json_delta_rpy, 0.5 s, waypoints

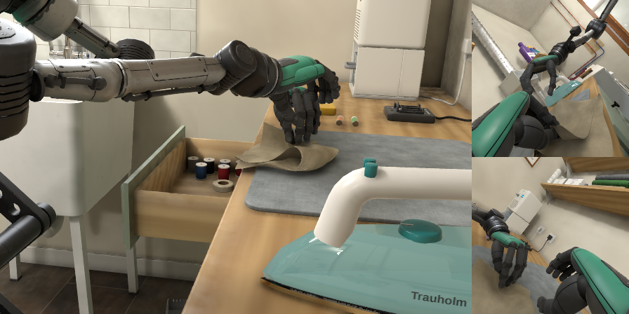R 604 148 285, 38 51 -77, 46 62 63, 42, tips 15 18 124, 21 75 125, 4 75 126, -12 76 121, -27 77 109. L 581 227 212, 19 -68 -71, -17 68 -71, 0, tips 15 -37 126, 22 -49 125, 4 -46 125, -13 -47 122, -28 -49 109. Camera 607 -720 471, -13 94 -31, 99 15 3

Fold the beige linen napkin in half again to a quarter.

{"right": {"position": {"x": -0.1, "y": 0.1, "z": 0.2}, "thumb": {"thumb_x": 0.0, "thumb_y": -0.6, "thumb_z": 0.0}, "ring": {"ring_x": 0.0, "ring_y": -0.4, "ring_z": 0.0}, "little": {"little_x": 0.1, "little_y": 0.2, "little_z": 0.0}}, "left": {"position": {"x": 7.4, "y": 4.6, "z": 2.1}, "thumb": {"thumb_x": 1.8, "thumb_y": -25.5, "thumb_z": -9.7}, "index": {"index_x": -2.6, "index_y": 11.8, "index_z": -5.2}, "middle": {"middle_x": 0.9, "middle_y": 4.9, "middle_z": -2.8}, "ring": {"ring_x": 0.0, "ring_y": -0.5, "ring_z": 0.0}, "little": {"little_x": 0.0, "little_y": 0.1, "little_z": 0.0}}}
